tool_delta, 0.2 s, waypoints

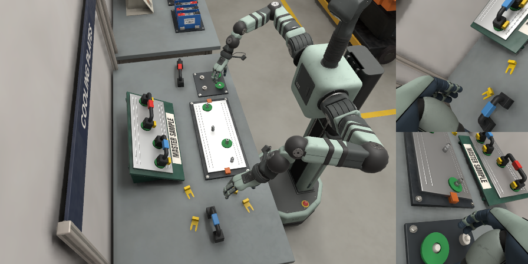R 124 1126 1218, 0 100 -1, -70 0 -71, 63, tips 13 2 105, 20 77 105, 6 77 105, -9 34 55. L 149 956 473, 0 100 0, 99 0 17, 81, tips 13 10 103, 18 -89 104, 3 -89 105, -11 -90 102. Base. Camera 1199, 0 80 60, 100 0 0

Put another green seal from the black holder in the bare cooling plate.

R500500506500499501501t500500500i500500500m500501500r500500499 L500500500 B500500500
